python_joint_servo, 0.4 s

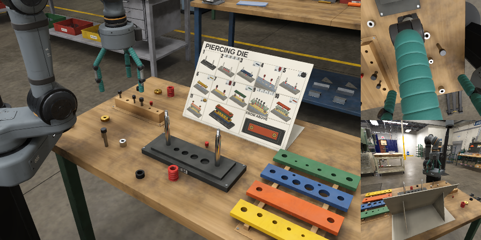R joints -17 -32 -7 112 -26 89 22, 367 219 221, 0 0 -100, 0 -100 0, 128. Torso joints 758. Base. Camera 643 -719 686, -9 84 -53, 100 9 -3
arm.servo_j([-0.289, -0.552, -0.119, 1.960, -0.458, 1.550, 0.386])
arm.gripper.move(0.128)
torso.move(0.758)
base.move(0.000, 0.000, 0.000)

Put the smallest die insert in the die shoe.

arm.servo_j([-0.287, -0.551, -0.118, 1.960, -0.454, 1.547, 0.384])
base.move(0.064, -0.039, 0.253)
